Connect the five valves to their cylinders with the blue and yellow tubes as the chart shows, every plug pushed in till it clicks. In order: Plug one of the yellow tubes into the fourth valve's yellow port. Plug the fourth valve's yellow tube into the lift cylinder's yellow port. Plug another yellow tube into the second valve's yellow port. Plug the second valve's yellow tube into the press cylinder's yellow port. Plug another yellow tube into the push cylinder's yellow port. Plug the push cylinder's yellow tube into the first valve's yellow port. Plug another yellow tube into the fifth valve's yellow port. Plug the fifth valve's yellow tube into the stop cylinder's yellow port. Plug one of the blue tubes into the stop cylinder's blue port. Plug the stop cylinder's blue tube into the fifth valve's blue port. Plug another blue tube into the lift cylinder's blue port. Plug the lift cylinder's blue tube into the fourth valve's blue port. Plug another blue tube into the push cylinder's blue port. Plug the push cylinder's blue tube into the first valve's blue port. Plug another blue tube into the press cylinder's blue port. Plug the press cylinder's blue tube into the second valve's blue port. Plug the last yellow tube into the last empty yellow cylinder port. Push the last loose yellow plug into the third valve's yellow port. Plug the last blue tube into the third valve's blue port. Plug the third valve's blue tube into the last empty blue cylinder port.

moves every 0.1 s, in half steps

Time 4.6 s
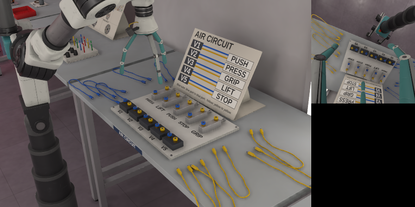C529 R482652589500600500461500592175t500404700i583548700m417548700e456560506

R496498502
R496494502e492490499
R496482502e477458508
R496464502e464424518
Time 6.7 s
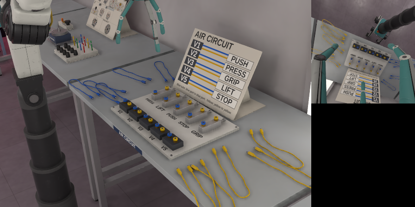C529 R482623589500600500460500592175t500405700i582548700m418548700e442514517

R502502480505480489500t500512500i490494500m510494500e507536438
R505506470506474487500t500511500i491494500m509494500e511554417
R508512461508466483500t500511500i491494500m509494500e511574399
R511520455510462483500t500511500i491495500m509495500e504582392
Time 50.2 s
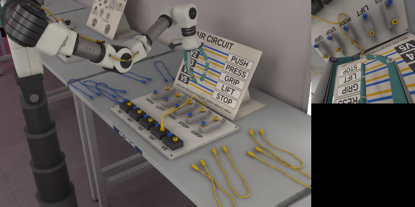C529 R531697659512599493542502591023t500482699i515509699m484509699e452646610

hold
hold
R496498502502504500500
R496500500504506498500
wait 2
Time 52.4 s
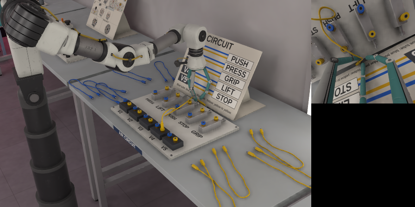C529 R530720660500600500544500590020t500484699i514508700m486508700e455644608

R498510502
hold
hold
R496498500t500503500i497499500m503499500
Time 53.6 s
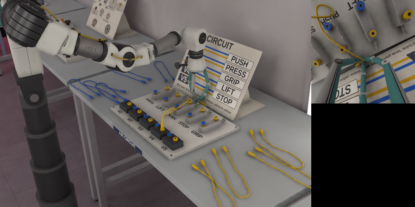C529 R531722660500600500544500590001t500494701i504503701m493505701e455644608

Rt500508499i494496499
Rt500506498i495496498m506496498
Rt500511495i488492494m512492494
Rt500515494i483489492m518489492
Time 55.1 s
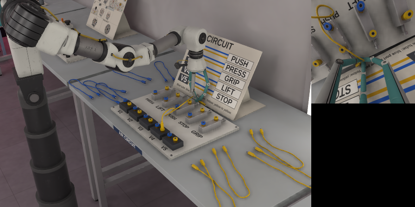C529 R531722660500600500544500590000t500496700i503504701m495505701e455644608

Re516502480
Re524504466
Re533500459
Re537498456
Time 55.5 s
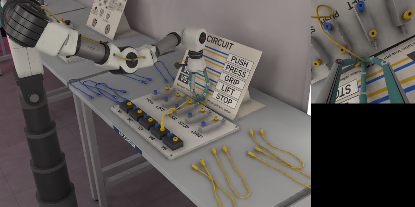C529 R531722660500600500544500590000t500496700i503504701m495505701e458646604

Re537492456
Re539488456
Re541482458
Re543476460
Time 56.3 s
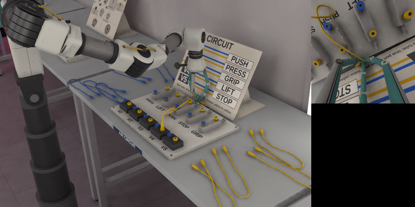C529 R531722660501600500544500590000t500496700i503504701m495505701e471640590

Re539452478
R496492498e534452482
R496480498e526460485
R496462498
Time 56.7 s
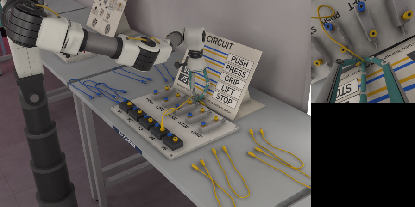C529 R531720660500600500544500590000t500496700i503504701m495505701e477633586

R496444502500502500500
R494430499500506500500
R494418495500510500500
R492420485500512502500
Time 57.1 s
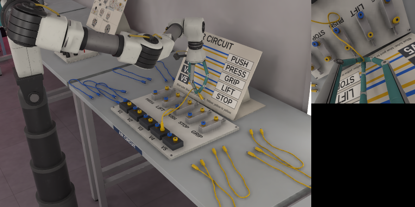C529 R530709660500600500547500588000t500496700i503504701m495505701e480630582

R488432464500512502500
R482450444500514500500
R478470427500514500500
R477486419500516500500e514512407
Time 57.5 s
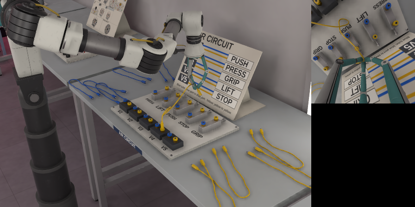C529 R528702651501600501553499584000t500496700i503504701m495505701e483630571

R475494417500516502500
R475496417498516502500
R475498415498516502500e502504410
R473498417500518500500e500502409
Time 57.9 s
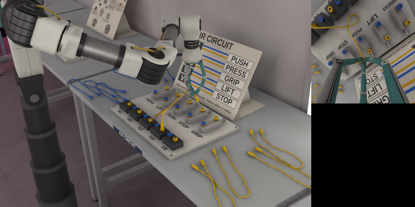C529 R524702637500600500561500579000t500496700i503504701m495505701e484632556

R475498415500518500500e496502409
R473498417500518502500e492504411
R475498415500518502500
R475498417500518502500
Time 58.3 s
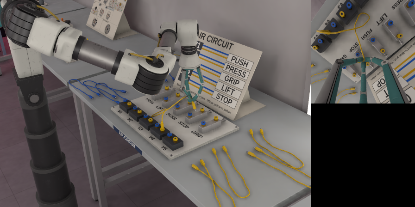C529 R521702623500600501569499572000t500496700i503504701m495505701e483632540

R475498417498518500500
R473498417498518500500
R475496417498518500500
R473498415500516502500
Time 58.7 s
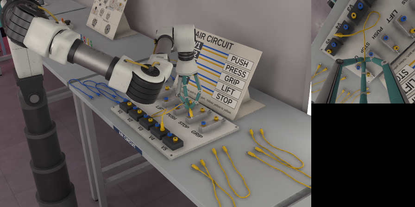C529 R517702609501600500576499565000t500496700i503504701m495505701e479632527

R475500415500516502500
R477512421500516502500
R481530436500514500500
R483550454498514500500
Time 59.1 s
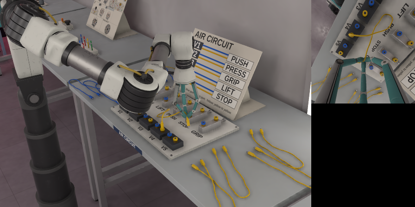C529 R513705596500600501581500558000t500496700i503504701m495505701e475632514

R489564477498512500500
R491568495498510500500
R491566507500508500500
R491556513500508500500
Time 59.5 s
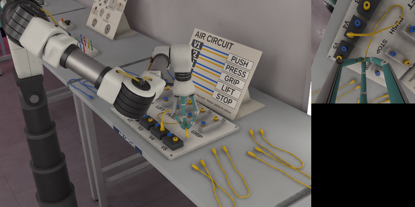C529 R512716595500600500585500553000t500496700i503504701m495505701e472636513

R488546515
R491534513
R491526511500500498500
R491518507
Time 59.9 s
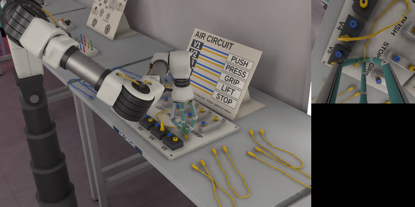C529 R511722597500600500585500552000t500496700i503504701m495505701e471639515

hold
hold
R498500502
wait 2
Rt500514494i484489492m516489492
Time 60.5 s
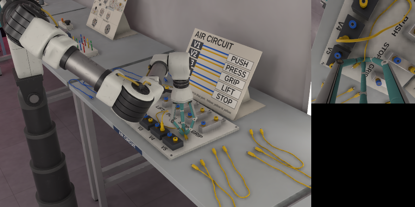C529 R511723597500600500585500552000t500496700i503503701m495504701e471640515

Rt500505496i493494495m507494495
Rt500492499i506502498m495501498
Rt500487500i512506499m489505499
Rt500487500i513507500m489505500
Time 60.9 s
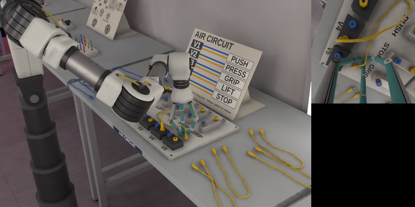C529 R511723597500600500585500552015t500485699i511507699m488507699e471640515

Rt500493500i508504501
Rm498501500
Rt500501500
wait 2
R498496504
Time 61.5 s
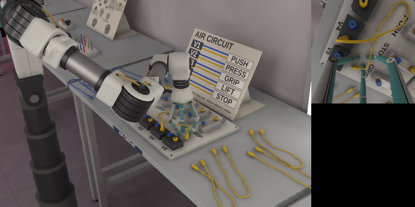C529 R511723597500600500585500552024t500482699i516509700m484509699e471640515

R496496514
R498490520
R497474524
R498456520
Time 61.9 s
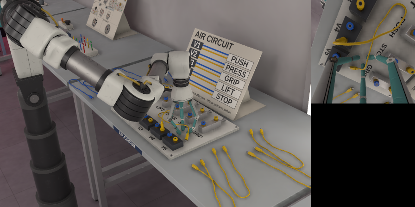C529 R511722599500600500585500552024t500482699i516509700m484509699e471640517

R496436514
R495426506
R496422502
R498426502
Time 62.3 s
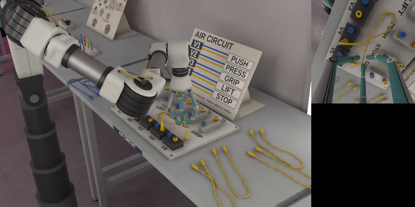C529 R511711601500600500585500552024t500482699i516509700m484509699e473637517

R498436502
R498444500
R498452500
R496462500
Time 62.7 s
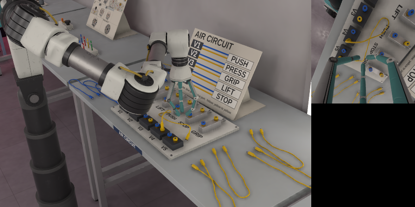C529 R511702601500600500585500552024t500482699i516509700m484509699e475634517

R498470502
R498478502
hold
hold
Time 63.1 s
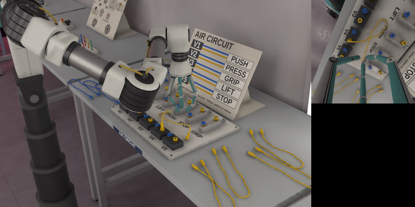C529 R511698601500600500585500552024t500482699i516509700m484509699e475633517

hold
hold
R496496502496506500500
R498494500492512497500
R498492498486518496500
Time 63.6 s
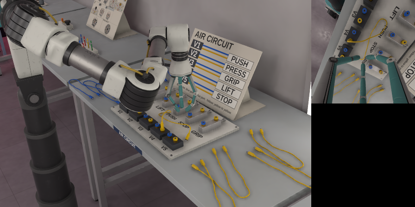C529 R511698601500600499587500550024t500482699i516509700m484509699e476633518

R500492496483526494500
R503492492480534496500e513494526
R505492489480540496500e520476522
R510494481482544496500e523458511
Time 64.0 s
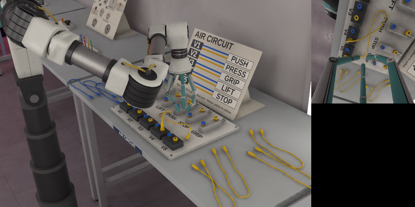C529 R512697599501599488594503534024t500482699i516509700m484509699e478632522

R511496477486548496500e520460504
R511498475490548497500e510474497
R511502475494550499500
R511504477498548498500
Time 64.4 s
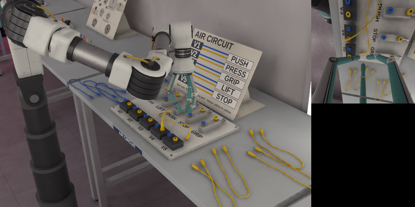C529 R514697594499598482600503508024t500482699i516509700m484509699e480627523

R508506479500546498500
R504506482504540496500
R501504488504534496500
R501504492504528496500
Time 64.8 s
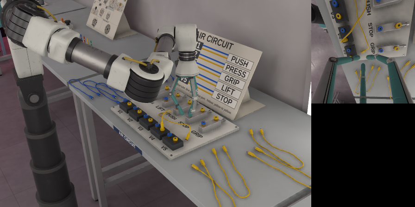C529 R515698591496599484599502484024t500482699i516509700m484509699e479628520

R500504496504524496500
R500504498504518496500
R498502498502512496500
hold
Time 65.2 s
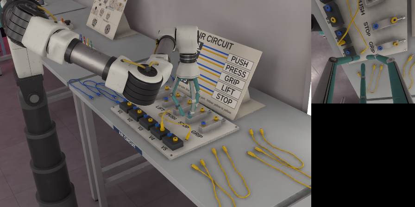C529 R515699591496599486596500472024t500482699i516509700m484509699e478629518

R496498500500504498500
R498498502500502500500
hold
hold
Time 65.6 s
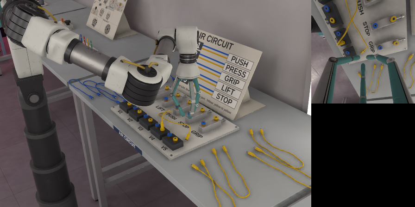C529 R515699591496599487596500471024t500482699i516509700m484509699e478629518

hold
hold
R496510500500504500500t500502500i497498500m502499500
R496526500500508500500t500504500i495497500m504498500
R496548498500516500500t500504500i496498500m504498500
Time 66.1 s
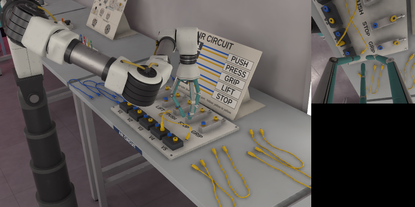C529 R515701591495599487595500469019t500484699i513508700m486508699e478630518

R496562498500522498500t500503499i495497498m505497499
R498570496500526498500t500512496i484491493m515491494
R496572498500526498500t500502500i496498499m503498499
R498568498500520500500t500507498i491495497m509495497e490522503
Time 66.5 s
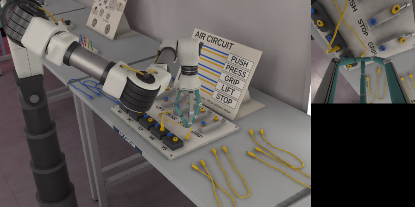C529 R515712590494599487590500457000t500492697i505502697m494503697e475634519

R496562500t500495502i507504503m494504503
R496550498
R496540498500502498500
R496530498
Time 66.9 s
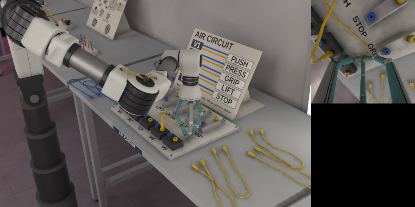C529 R515721589493599488588500452012t500487699i511506699m489506700e474637520

R496522500
hold
Ri501500501
Rt500504499i497497500m506496498
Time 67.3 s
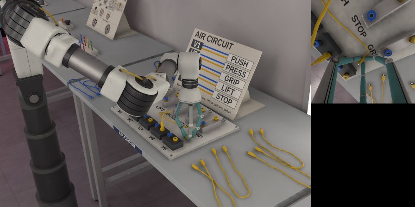C529 R515723590494599488588500452014t500486699i510507698m488507700e474638520

Rt500515494i484489493m520489491
Rt500525490i472482486m531482484
Rt500529488i469480483m529480484
Rt500528488i470480483m522480487
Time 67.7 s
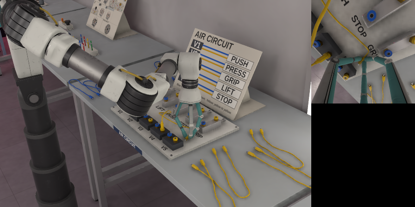C529 R515723590494599488588500452005t500488698i507506697m498506696e474638520

R496506498t500527489i470479483m520480488
hold
hold
R496492498i471479483m520479488
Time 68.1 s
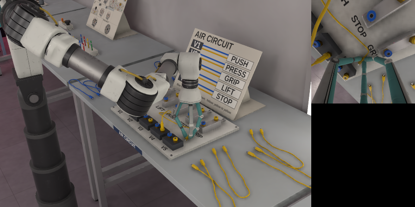C529 R515723590494599488588500452005t500488698i507505697m498506696e474638520

R496474498
R496446498i472478483m519478487
R498420500502498498500t501520492i481483489m511482492
R496418502509492495500t501519493i483483490m509483493
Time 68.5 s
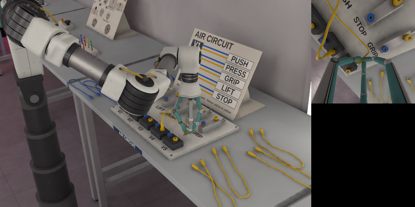C529 R515715589494599489588500453005t500487698i506505697m496504697e474636518

R494430501519486490500t501520492
R492446501528478485500t501521492m510484494
R492454503532476481500t501523491i482483490m511483493
R491460505534474482500t501524491
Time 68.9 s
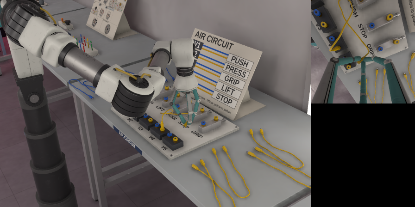C529 R515707591503600503593498463005t500487698i505504697m495504697e471632508

R491462507536474484500t501524491i483482490e461466417
R491464509538474484500t501523491i485483491m509484494
R493464511540474486500t501526489i482481488m512482492
R492466513542474487500t500521492i480487490m520487489
